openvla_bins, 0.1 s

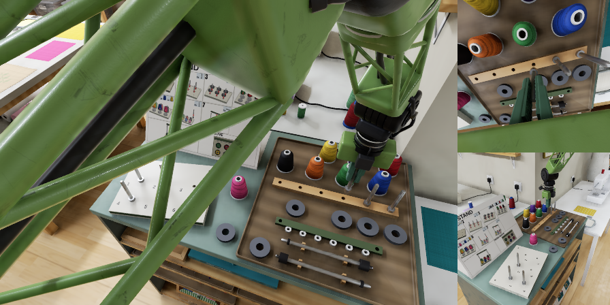R 318 71 702, 5 68 73, 93 22 -28, 8. Camera 683, -6 -68 -73

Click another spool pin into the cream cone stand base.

127 118 118 128 128 128 0
